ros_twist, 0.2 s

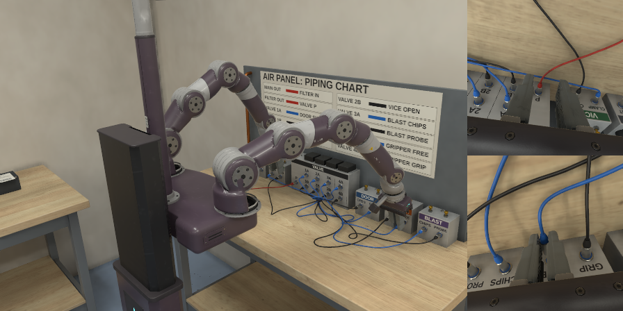R 616 -357 48, 30 0 -95, 2 100 1, 12. L 554 152 136, 26 1 -97, 0 100 1, 32. Base. Camera -622 -1046 802, 59 74 -34, 77 -64 -6

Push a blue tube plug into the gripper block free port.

right_twist: {linear: {x: 0.000, y: 0.000, z: 0.000}, angular: {x: 0.00, y: 0.00, z: 0.00}}
right_gripper: {position: 0.000}
left_twist: {linear: {x: 0.000, y: 0.000, z: 0.000}, angular: {x: 0.00, y: 0.00, z: 0.00}}
left_gripper: {position: 0.032}
cmd_vel: {linear: {x: 0.000, y: 0.000}, angular: {z: 0.00}}
